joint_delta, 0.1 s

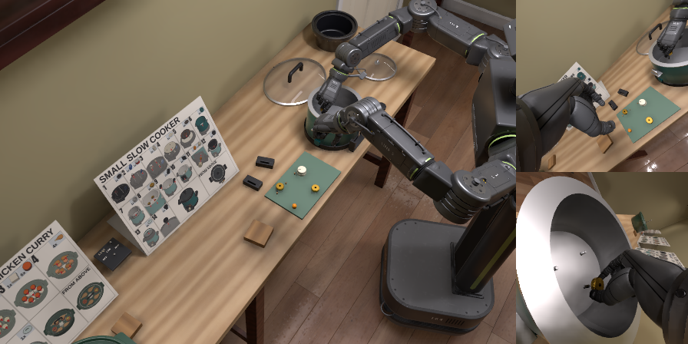R joints 92 45 -103 91 106 -41 -47, 584 -138 92, 26 -5 -96, 18 98 0, 12, tips 14 22 105, 13 56 105, 6 38 52, -8 36 47, -18 35 42. L joints 129 50 -112 94 107 -61 13, 563 199 320, -1 -1 -100, -87 49 0, 20, tips 13 -17 104, 13 -62 105, 6 -37 62, -9 -34 55, -19 -34 49. Torso joints 732. Base. Camera 568 1145 1399, 12 -59 -80, -98 -19 0

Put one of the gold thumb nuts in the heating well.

R500499500500499500502488t500511497i502488497m500500500r500500500l500500500 L500500500500500500500499t501501500i501500500m500500500l500500500 B500500500
